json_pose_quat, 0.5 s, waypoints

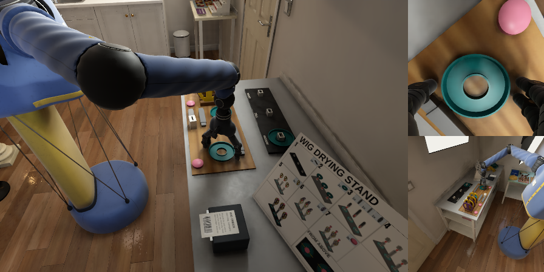R 648 -546 832, -1 0 -100, -57 82 1, 131, tips 0 -78 177, 15 76 178, -15 76 178. Base. Camera 335 -1175 1556, 25 69 -68, 93 -37 -2
{"arm": {"position": [0.648, -0.546, 0.832], "rotation": [0.002, 0.300, -0.954, -0.002], "gripper": 0.131, "thumb": [0.000, -0.078, 0.177], "index": [0.015, 0.076, 0.178], "middle": [-0.015, 0.076, 0.178]}, "base": [0.000, 0.000, 0.000]}

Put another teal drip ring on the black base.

{"arm": {"gripper": 0.112, "thumb": [0.000, -0.069, 0.177], "index": [0.015, 0.064, 0.178], "middle": [-0.015, 0.066, 0.178]}}
